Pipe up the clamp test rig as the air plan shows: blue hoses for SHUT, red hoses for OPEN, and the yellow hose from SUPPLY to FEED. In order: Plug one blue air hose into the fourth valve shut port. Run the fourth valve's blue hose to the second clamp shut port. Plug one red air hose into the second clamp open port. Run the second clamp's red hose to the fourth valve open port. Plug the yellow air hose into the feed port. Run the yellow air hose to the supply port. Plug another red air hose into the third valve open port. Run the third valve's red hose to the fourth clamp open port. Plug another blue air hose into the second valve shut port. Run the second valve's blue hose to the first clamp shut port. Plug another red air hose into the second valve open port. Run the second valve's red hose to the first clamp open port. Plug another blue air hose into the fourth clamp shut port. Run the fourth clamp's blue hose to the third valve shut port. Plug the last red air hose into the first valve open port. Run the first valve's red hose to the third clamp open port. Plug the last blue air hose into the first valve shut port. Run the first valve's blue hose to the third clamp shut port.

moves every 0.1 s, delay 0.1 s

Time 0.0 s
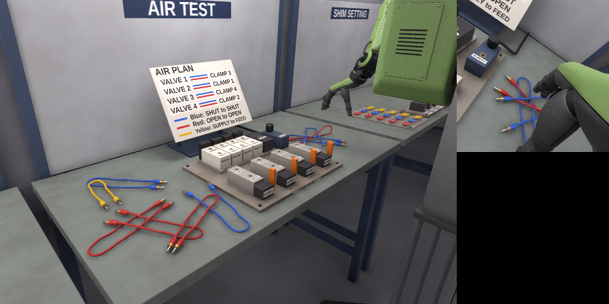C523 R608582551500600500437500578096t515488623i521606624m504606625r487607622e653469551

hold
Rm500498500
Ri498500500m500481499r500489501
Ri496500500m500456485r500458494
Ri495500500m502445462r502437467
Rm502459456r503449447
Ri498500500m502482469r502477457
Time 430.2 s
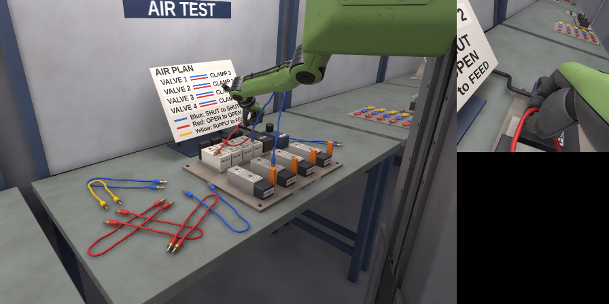C523 R520597550484594528576494564000t520540624i521553625m506533591r491532592e556527469

R486499494499497501500
R486500494499496501500
R486501493499496501500
R486502492499496501500
R487503492499496501500
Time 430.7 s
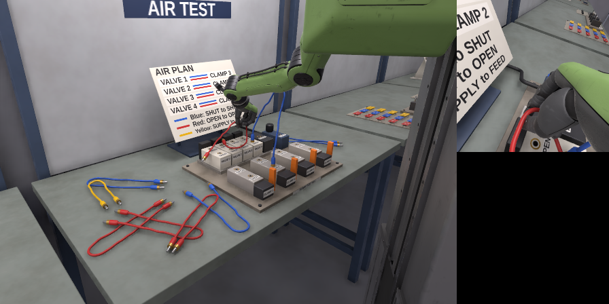C523 R513597547480595525572497569000t520540624i521553625m506533591r491532592e555528468

R488503493499496501500
R491502495499497501500
R495501498
R498500499
hold
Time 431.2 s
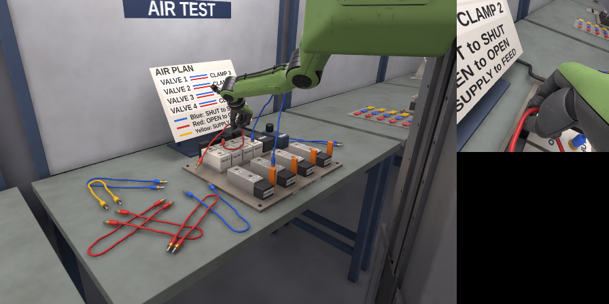C523 R508598544477595522568499573000t520540624i521553625m506533591r491532592e554530466

hold
hold
R499503499500498500500
R498506499499497500500
R498508498499497501500
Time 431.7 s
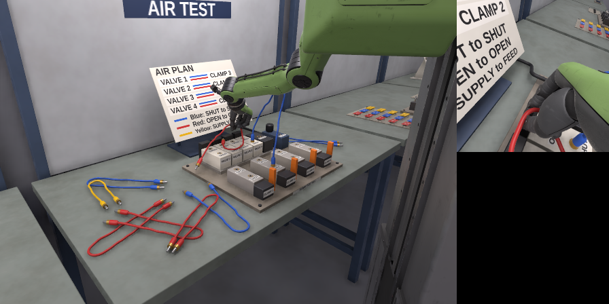C523 R508599544477595522567499575000t520540624i521553625m506533591r491532592e554530466

R498507498
R499504498500499500500
R499501499500499500500
Ri500498499
Ri499497499
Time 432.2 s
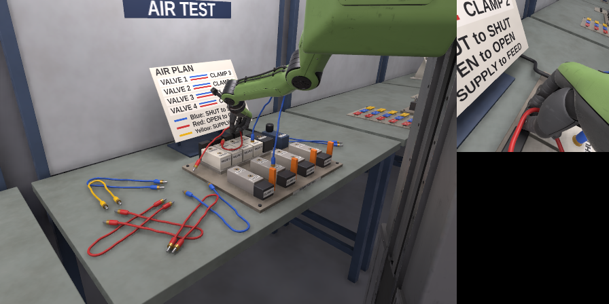C523 R507601543475595520565500576000t520540624i521553625m506533591r491532592e553531465

Rt499491500i500508500
R500500500t499482500i499508500
Ri499508500
Rt500477500i499508500
R499501499t501473500i501508500
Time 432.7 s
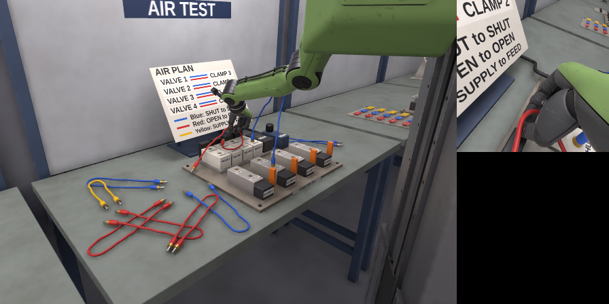C523 R507601543475595520565500576004t520529624i520561624m506533591r491532592e553530465

Rt500477500i501509501
Rt499484499
Rt498493500i501505500
Rt499499500i502506500
Rt494501500i502507500
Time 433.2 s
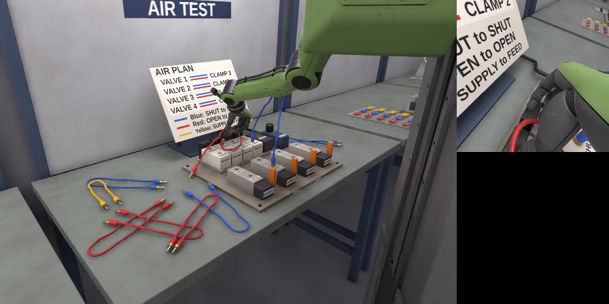C523 R507601543475595520565500576034t520503623i521570624m506533591r491532592e553531465

Rt497500500i501502500
Ri499498500
Rt499500500i499496500
R502500500t500500501
R502496500500501499500t501500500
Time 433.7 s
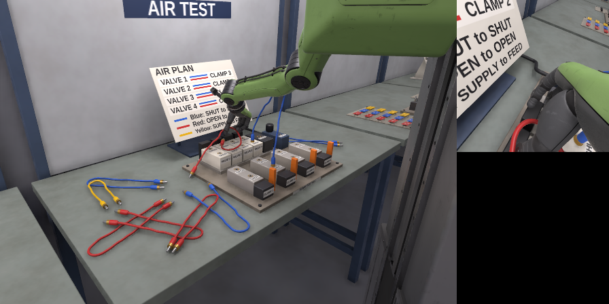C523 R507601543475595520565501576035t519503624i522571624m506533591r491532592e552530465

R502491500501503499500t502500500
R501485499501504499500t498500500
R499482497501504499500t493500500i499500501
R496479495501504499500t492500500
R494478494501504499500t494500500
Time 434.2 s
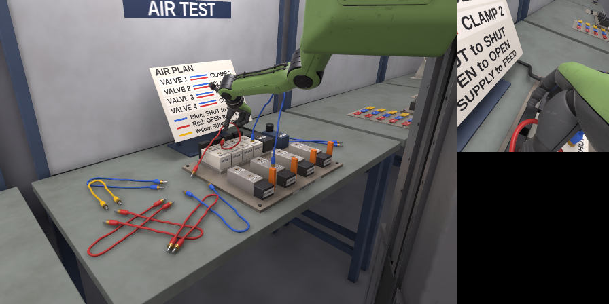C523 R507595542478595523569498572034t516503624i521571625m506533591r491532592e554530466

R492479493501503499500
R492481492500502499500
R493484492500502499500t499501500i500501500
R494486492
R495489492
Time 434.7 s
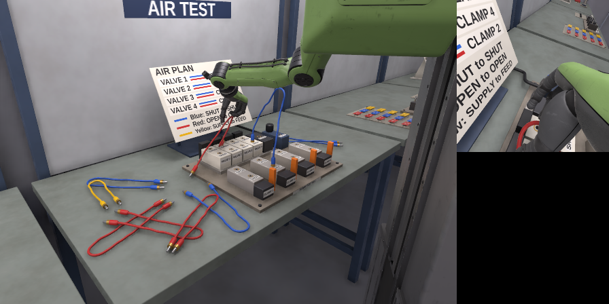C523 R503584538481595525573496569034t511503624i521571625m506533591r491532592e555529467

R496492494
R497496497
hold
hold
hold
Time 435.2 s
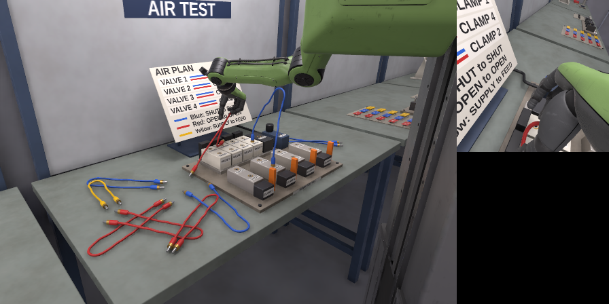C523 R501582536481595525573496569034t511504624i521572625m506533591r491532592e555529467

hold
hold
R500495500500502500500
R501491502501503500500
R501487503501503500500
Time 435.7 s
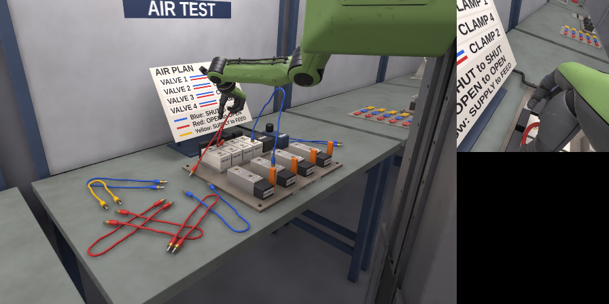C523 R501580536481595526574496567034t511504624i521572625m506533591r491532592e555528467

R500484502501504499500
R499480500501505499500
R497478497500505499500
R495478493500504499500
R494480490
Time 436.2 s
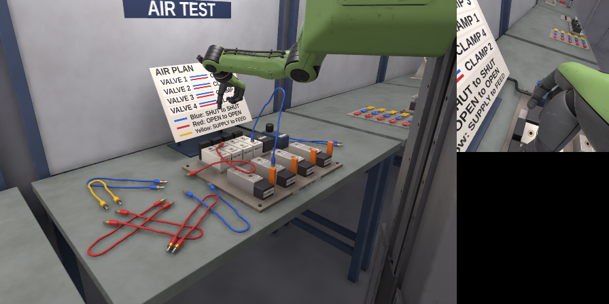C523 R501570536485595528579494561034t511504624i521572625m506533591r491532592e553526470

R492481488500501500500
R491482487499500500500
R491484488499499500500
R491487489500498500500
R492489490500498501500
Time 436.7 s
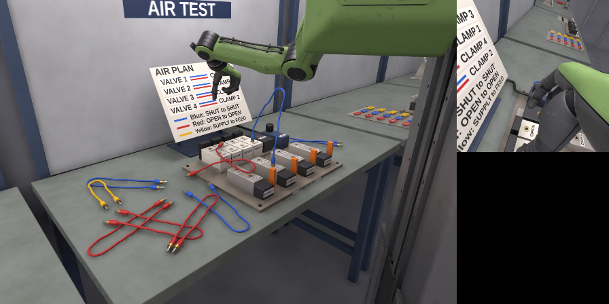C523 R496561530484595528579495561034t511504624i521572625m506533591r491532592e551525470

R493491491500498501500
R495493492500498500500
R495494493500498500500
hold
hold
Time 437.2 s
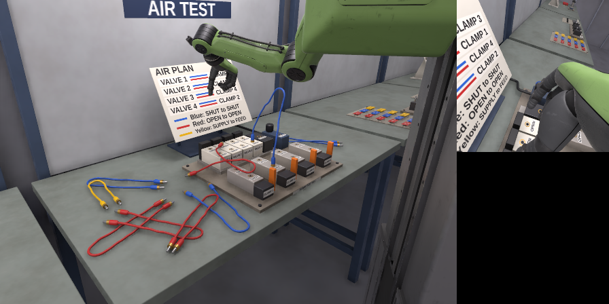C523 R493556526482595527577496564034t511504624i521572625m506533591r491532592e551526470

hold
R500500500500500500500 B500500504
B500500514
B500500530
R498499499 B500500545
B500500557
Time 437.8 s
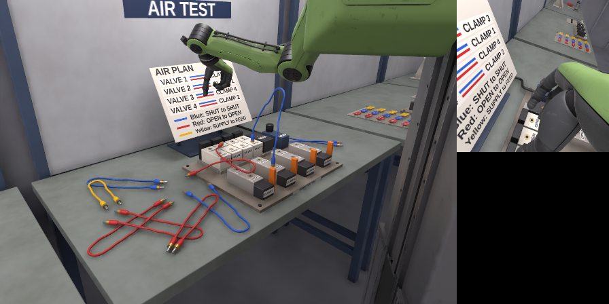C523 R487557523481595526574496568034t511504624i521572625m506533591r491532592e546526469

R498500498 B500500565
B500500569
R500500499500500500500 B500500570
B500500567
B500500560
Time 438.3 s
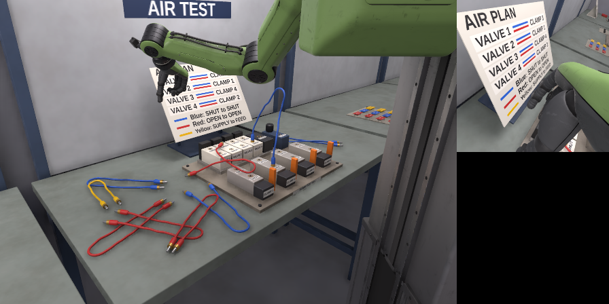C523 R449557500475595520555496583034t511504624i521572625m506533591r491532592e520526463

B500500550
R501499501 B500500538
B500500523
R501500501
R501500501500500500500
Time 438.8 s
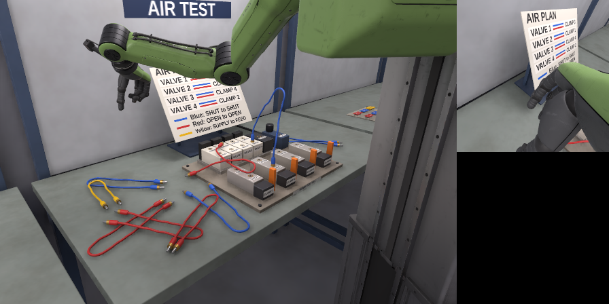C523 R427556479472595516540496592034t511504624i521572625m506533591r491532592e503526454

hold
R500500500
hold
hold
Rt503504500i500492500r499506509
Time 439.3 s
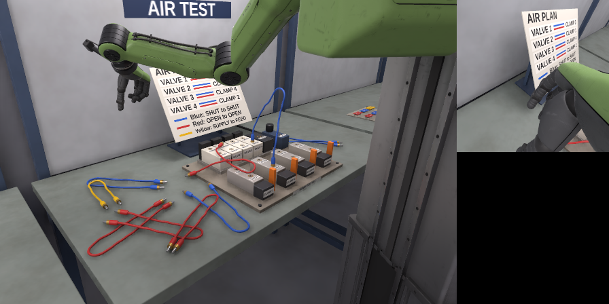C523 R427556479472595516540496591034t511504624i521572625m506533591r491532592e503526454

Rt506523501r498509511
Rt507524501r498509510
Rt506519500r499511509
Rt503509500r499512509
Rr498512508
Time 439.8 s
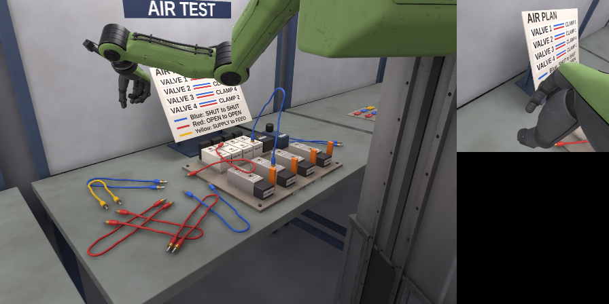C523 R427556479472595516540496591008t518526625i521564625m506533591r489543605e503526454

Rr500513507
Rr500514506
Rr500513505
Rr500510504
Rr500507504
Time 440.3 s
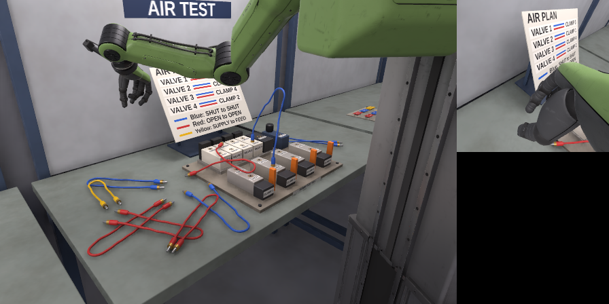C523 R427556479472595516540496591004t519530625i521564625m506533591r488564617e503526454

Rr500505503
Rr500504503
R502500500501499500500
R505501501502498500500
R508501501503498501500
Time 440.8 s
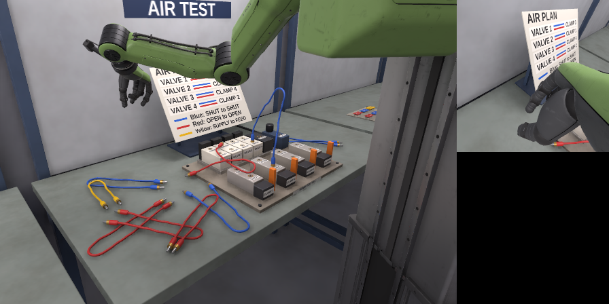C523 R428556479472595517540496592004t519530625i521564625m506533591r488573622e504526455

R510502501504497501500
R512502501504496500500
R514502502505496500500
R516502502506495500500
R519502502506494500500
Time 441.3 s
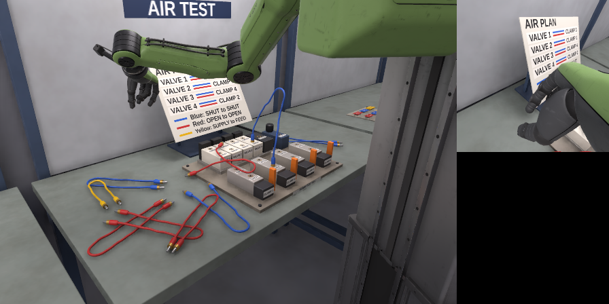C523 R433557480470593522534489593004t519530625i521564625m506533591r488573622e512525459

R523503502507494499500
R526503502507494498500
R528503502507493497500
R528503503507493497500
R528503503506494496500
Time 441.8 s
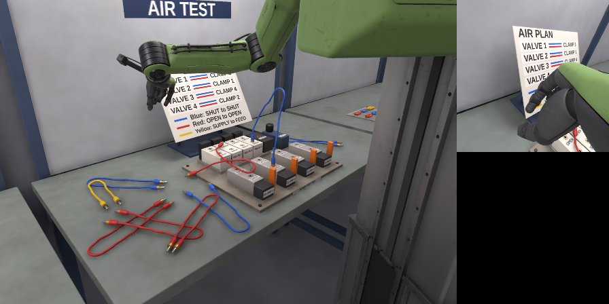C523 R446559482469590530522476595004t519530625i521564625m506533591r488573622e526518469

R527504503506496495500
R526504503505497495500
R526504503505498495500
R527504503504500496500
R526505503503501496500
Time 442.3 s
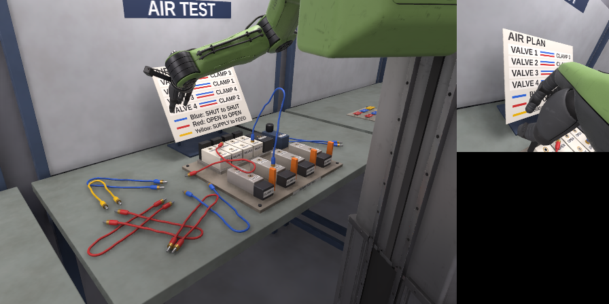C523 R462561485473589537512465593004t519530625i521564625m506533591r488573622e534506476

R524505502503503497500
R523505502502505498500
R520504501502506499500
R517503501501506500500
R513502501501505500500
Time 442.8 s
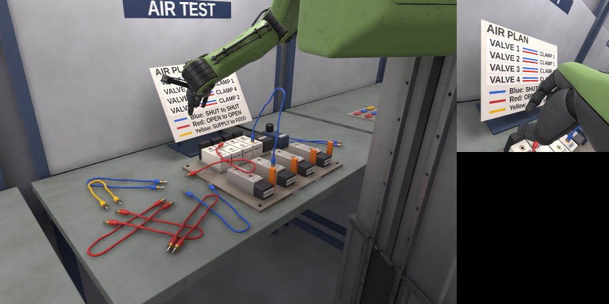C523 R475563486479588543516460590004t519530625i521564625m506533591r488573622e538502478

R510500501501505500500
R508499500501504500500
R507499500501503500500
R505499500501502500500
hold
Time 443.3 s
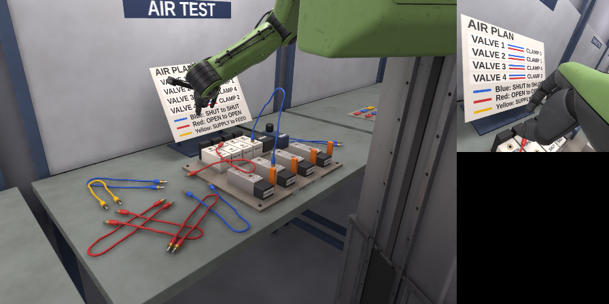C523 R481563487483587547523458588004t519530625i521564625m506533591r488573622e540503478

hold
hold
R499501500
R500506500e500506500
R500512500e500512500
R500517499e500518500
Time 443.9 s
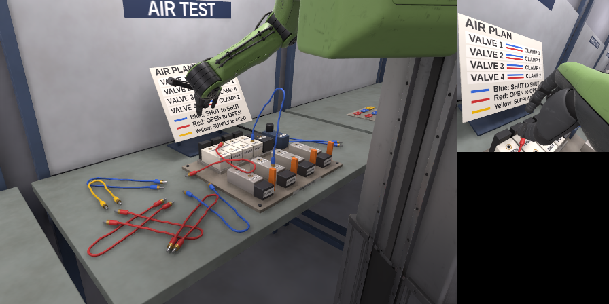C523 R481564487483587547524457587004t519530625i521564625m506533591r488573622e540504478

R499522499e500522499
R499526499e501524499
R500527499e502525499
R500526499e501524499
R500525499e501523499
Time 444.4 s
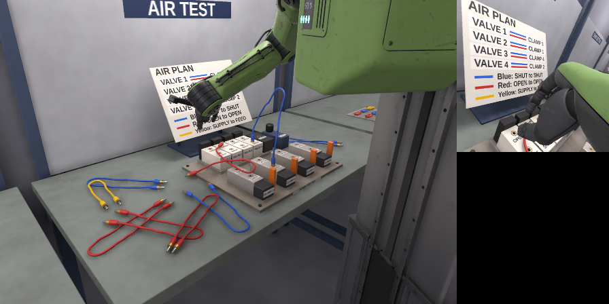C523 R481577487483587546524458588004t519530625i521564625m506533591r488573622e540516477

R500523499e500522500
R500522499e500522500
R499523499e500522500
R499524499e500523499
R500523499e500523499
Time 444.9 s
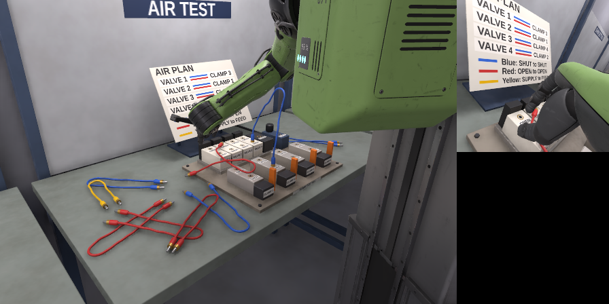C523 R481589487483587546524458588004t519530625i521564625m506533591r488573622e540528477

R500522499e500522500
R499522499e500522500
R499523499e500522500
R500521499e500522500
R500516499e499520501
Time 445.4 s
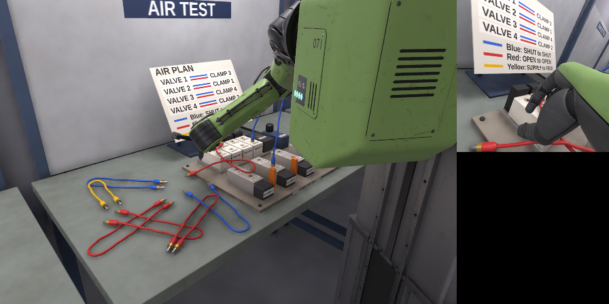C523 R481602487483587546524458588004t519530625i521564625m506533591r488573622e540541477

R500510499
R500504499e500505500
hold
hold
hold
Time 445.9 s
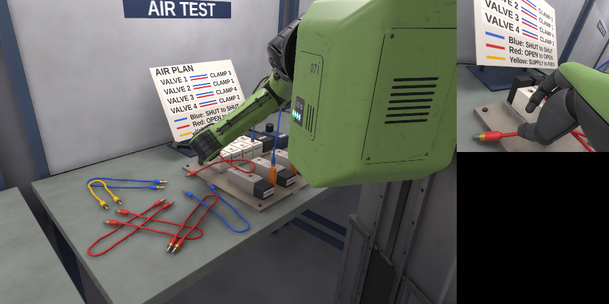C523 R481607487483587547524457587004t519530625i521564625m506533591r488573622e540547478

hold
R498503501499501500500
R497505501498502501500
R496507501498502501500
R495508502498502500500
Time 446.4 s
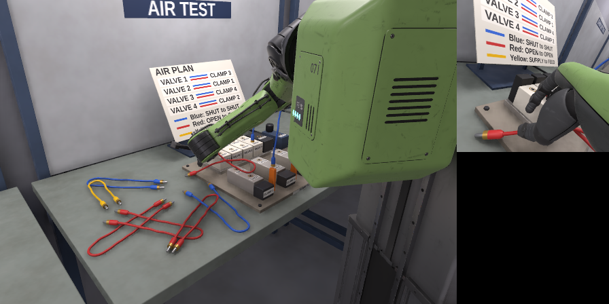C523 R480608487483587546526459587004t519530625i521564625m506533591r488573622e540548477

R495510502497502499500
R496511502497502498500
R497510502497501498500
R498509502498500498500
R499507502499500498500
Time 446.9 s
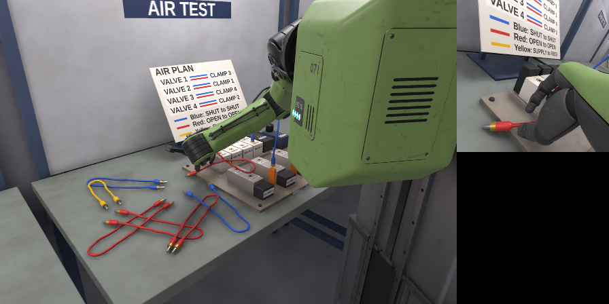C523 R478614488487590542528463589004t519530625i521564625m506533591r488573622e540554474

R500505501499500498500
R500504501499500498500
R499503501
R500502501
hold
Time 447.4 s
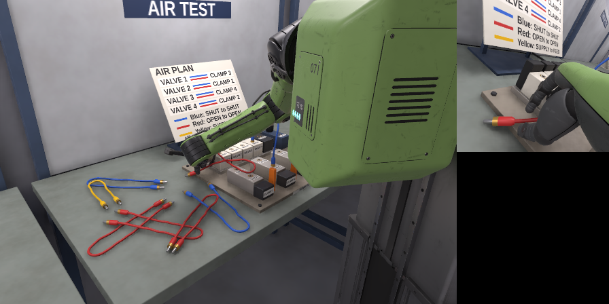C523 R478616489490591540527463589004t519530625i521564625m506533591r488573622e540556472

R500500500
hold
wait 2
R500502501500500499500
R500504502499500498500
R499505502
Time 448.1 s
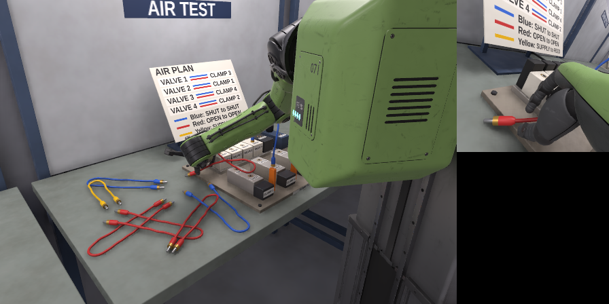C523 R478617489491591540526463589004t519530625i521564625m506533591r488573622e540557472

R499505502499500499500
R499505502499500499500
R499504502
hold
hold
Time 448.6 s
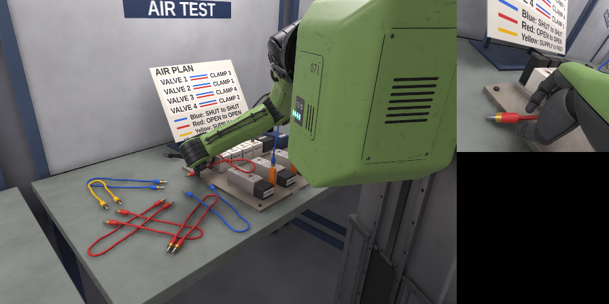C523 R477619491492592539526464590004t519530625i521564625m506533591r488573622e540558471

hold
Rt500509500i500492500
hold
hold
hold
hold
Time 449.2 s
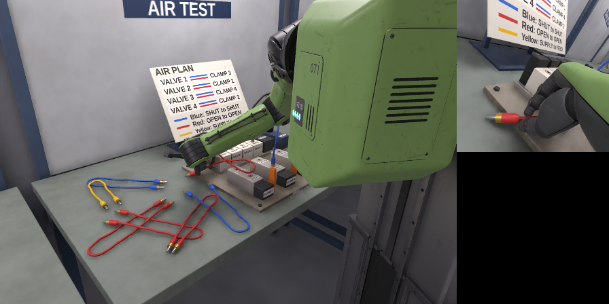C523 R477619491492592539526464590000t519537625i521557626m506534591r488573622e540558471

hold
hold
hold
hold
hold
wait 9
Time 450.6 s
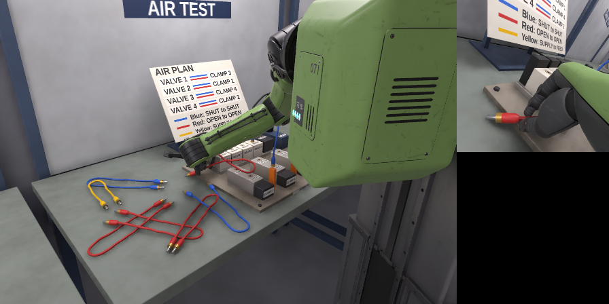C523 R477619491492592539526464590000t519537625i521557626m506534591r488573622e540558471

hold
hold
Rt500504499i500500499
Ri500497500r499491501
Rr499484495
Rr500484495
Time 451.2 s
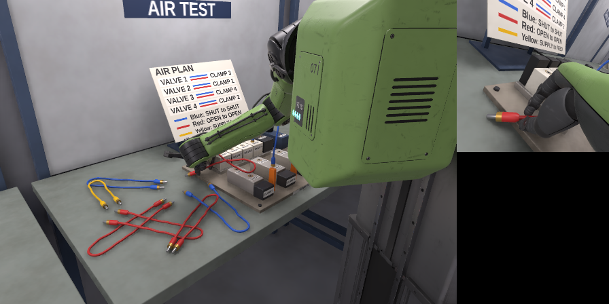C523 R477619491492592539526464590000t520538625i521557626m506534592r487569623e540558471

Rr501485494
Rr502486493
Rr502487492
Rr502488491
Rr501491492
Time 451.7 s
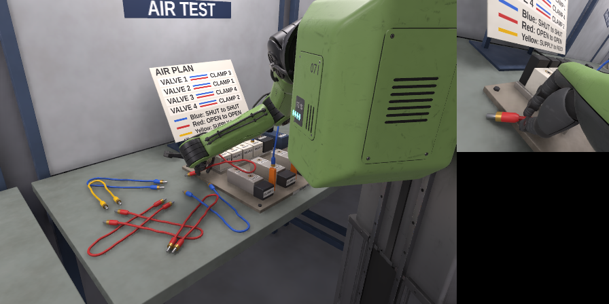C523 R477619490492592539526464590000t519537625i521556626m506533591r489546612e540558471

Rr501493493
Rr501495495
hold
hold
hold
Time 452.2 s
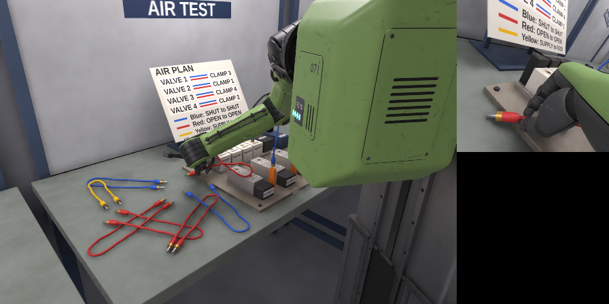C523 R477619490492592539526464590000t519537625i521556626m506532590r489541607e540558471

hold
hold
hold
hold
hold
